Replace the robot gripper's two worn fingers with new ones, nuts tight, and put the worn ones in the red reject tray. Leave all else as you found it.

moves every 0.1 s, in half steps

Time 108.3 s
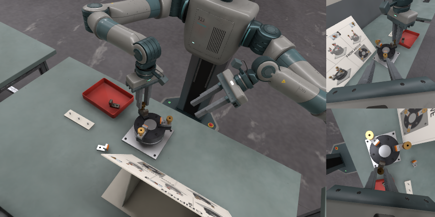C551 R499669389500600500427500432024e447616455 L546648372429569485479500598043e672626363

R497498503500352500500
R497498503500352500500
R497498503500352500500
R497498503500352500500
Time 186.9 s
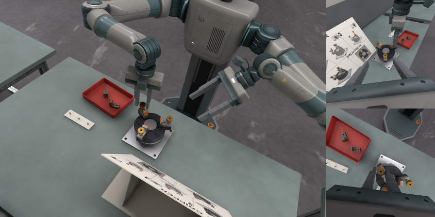C551 R499669389500600500598500482033e447613456 L546645372429569485478499598090e670630362

R499498502500494500467
hold
hold
hold
R499498502500508500500
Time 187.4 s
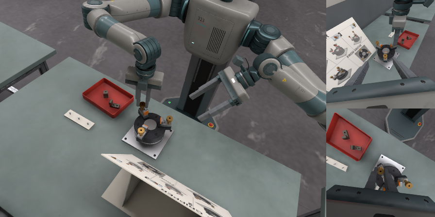C551 R499669389500600500599500485023e447613456 L546645372429569485478499598090e670630362

R499498502498546499500
R499498502498590499500e499490502
R499498502498626499500
R499498502499640497500
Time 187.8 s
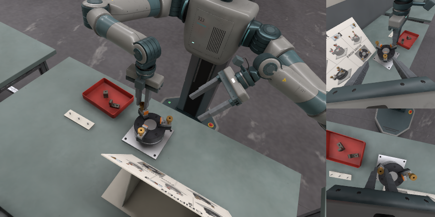C551 R499669389500600500585500448023e447612456 L546645372429569485478499598090e670630362

R499498502499646497500
R499498502499648497500
R499498502498648499500
R499498502498648499500e502484501
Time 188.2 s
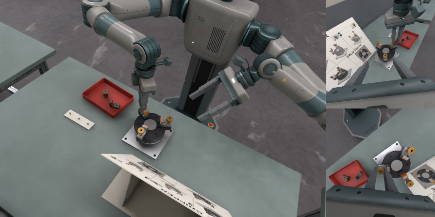C551 R499669389500600500520500402023e447610456 L546645372429569485478499598090e670630362

R499498502498648499500
R499498502498648499500
R499498502498648499500
R499498502498648499500
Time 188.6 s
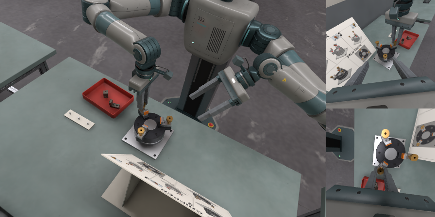C551 R499669389500600500440500420023e447608457 L546645372429569485478499598090e670630362

R499498502500648500500
R499498502500648500500
R499498502500648500500e501484503
R499498502500648500500
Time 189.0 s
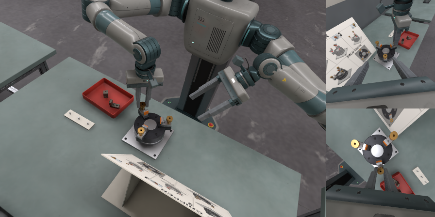C551 R499669389500600500400500490023e447606457 L546645372429569485478499598090e670630362

R499498502500648500500
R499498502500648500500
R499500502500648500500
R499500502500648500500e503478503
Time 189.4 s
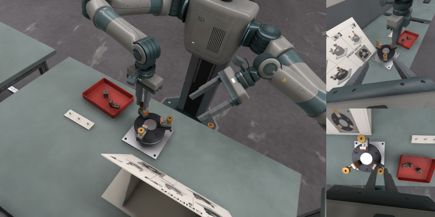C551 R499669389500600500426500567023e447603457 L546645372429569485478499598090e670630362

R499500502500648500500
R499500502500648500500
R499500502500648500500
R501500503500642500500
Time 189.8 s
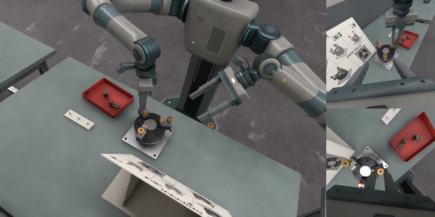C551 R499669389500600500499500600024e448599458 L546645372429569485478499598090e670630362

R501498503500604500500
R501498503500560500500
hold
hold
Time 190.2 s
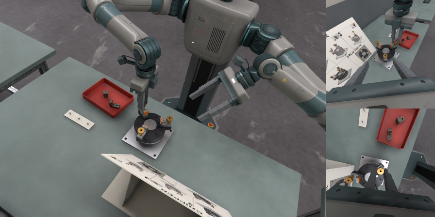C551 R499669389500600500542500591024e448597458 L546645372429569485478499598090e670630362

hold
hold
R499498504498500499517
hold
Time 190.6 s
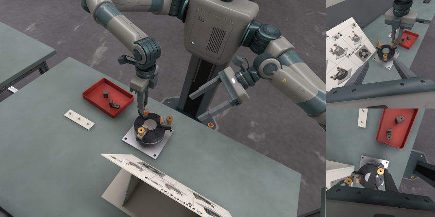C551 R499669389500600500543500590029e448597458 L546645372429569485478499598090e670630362

hold
hold
hold
hold
R499484502
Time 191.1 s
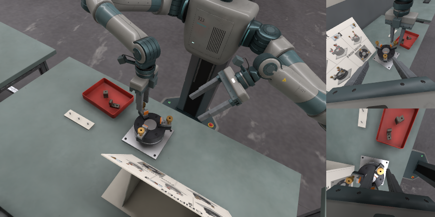C551 R499669389500600499543500590040e448597458 L546645372429569485478499598090e670630362

R499468502
R497446501
R493432502496500500500
R477422500484498503500
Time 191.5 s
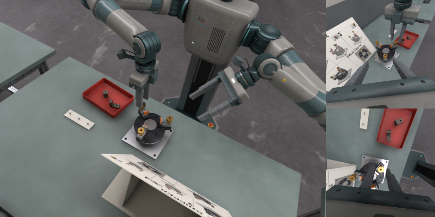C551 R498662389500600499543501590040e448594459 L546645372429569485478499598090e670630362

R456420497471494504500
R438430494459492506500
R428444492453490506524
R423454490449490506500
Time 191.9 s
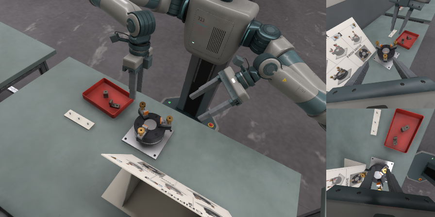C551 R490651388498598480539519590052e442590471 L546645372429569485479499598090e670630362

R423458490448488508538
R423456490447488510500
R423456490447490510500e445532606
R424458491450490509500e453532602
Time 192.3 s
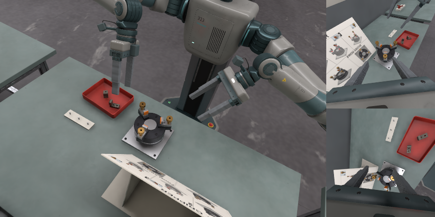C551 R477644386495588452532547582090e432593488 L546645372429569485479499598090e670630362

R430460493452492510500
R444466496460492509500
R458474497470494506500
R475482499482496504500
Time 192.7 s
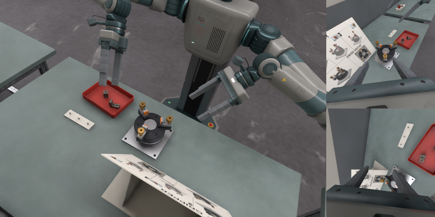C551 R467639385494574433526566570090e426598502 L546645372429569485479499598090e670630362

hold
hold
hold
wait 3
R504498501
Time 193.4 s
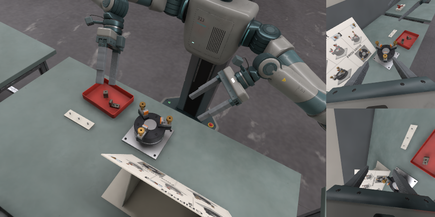C551 R465638385494571430525569568090e425600504 L546645372429569485478499598090e670630362

hold
hold
hold
hold
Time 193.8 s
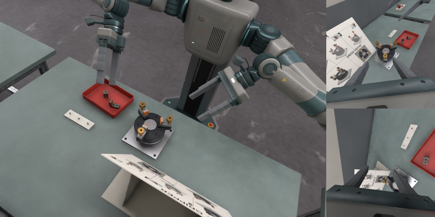C551 R466638384494571430525569568090e425600504 L546645372429569485478499598090e670630362

hold
hold
hold
hold
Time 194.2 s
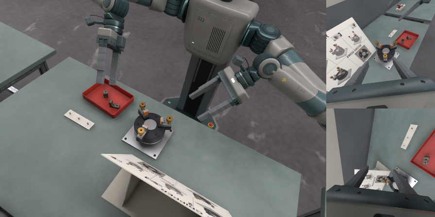C551 R466638384494571430525569568090e425600504 L546645372429569485478499598090e670630362

hold
hold
hold
hold
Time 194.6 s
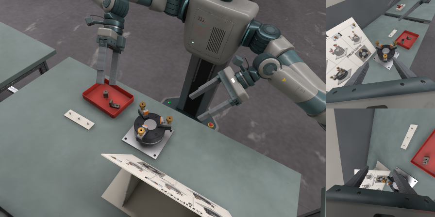C551 R466638384494571430525569568090e425600504 L546645372429569485478499598090e670630362

done
